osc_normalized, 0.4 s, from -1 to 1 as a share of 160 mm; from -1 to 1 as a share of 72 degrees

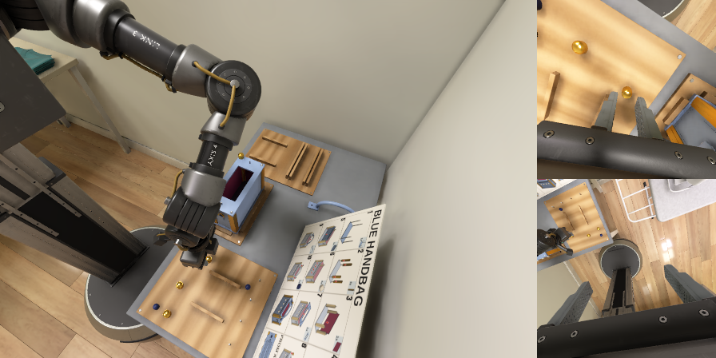R 336 -154 516, 0 0 -100, 0 -100 0, 110. L 424 155 45, 0 0 -100, -37 93 0, 28. Camera 676 56 735, -29 50 -82, 85 53 2

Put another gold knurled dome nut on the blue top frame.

[0.000, 0.000, 0.000, 0.000, 0.000, 0.000, -1.00, 0.001, 0.003, -0.160, 0.000, 0.000, 0.000, 0.49]
